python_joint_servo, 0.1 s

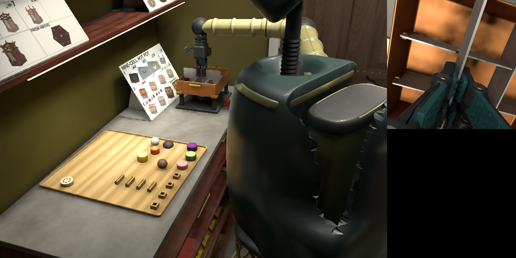R joints 106 52 72 79 -79 -87 -2, 856 -436 177, 0 0 -100, 46 -89 0, 2. Torso joints 655. Base. Camera -477 794 828, 66 -58 -47, -67 -74 -3
arm.servo_j([1.846, 0.906, 1.265, 1.381, -1.387, -1.523, -0.035])
arm.gripper.move(0.002)
torso.move(0.655)
base.move(0.000, 0.000, 0.000)

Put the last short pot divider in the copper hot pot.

arm.servo_j([1.818, 0.908, 1.271, 1.384, -1.402, -1.502, -0.033])
arm.gripper.move(0.000)
